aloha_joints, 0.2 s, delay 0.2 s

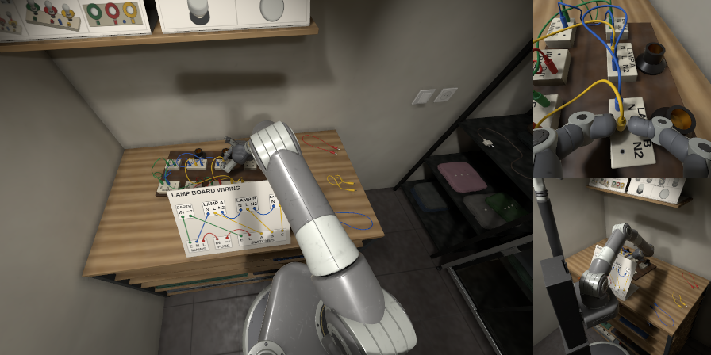R joints -44 68 -19 73 73 68 -55, 585 559 72, -11 76 -64, 99 15 0, 12, tips 0 -19 158, 30 125 156, 0 17 160, -30 125 157. Torso joints 837. Base. Head 16 55. Camera 9 177 876, 55 16 -82, 27 -96 0
[-0.765, 1.194, -0.340, 1.271, 1.274, 1.182, -0.968, 0.08, 0.000, -0.019, 0.158, 0.030, 0.125, 0.156, 0.000, 0.017, 0.160, -0.030, 0.125, 0.157, 0.837, 0.000, 0.000, 0.000, 0.276, 0.961]

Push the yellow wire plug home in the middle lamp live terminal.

[-0.728, 1.188, -0.298, 1.282, 1.297, 1.225, -1.032, 0.08, 0.000, -0.019, 0.158, 0.030, 0.125, 0.156, 0.000, 0.017, 0.160, -0.030, 0.126, 0.156, 0.837, 0.000, 0.000, 0.000, 0.274, 0.961]
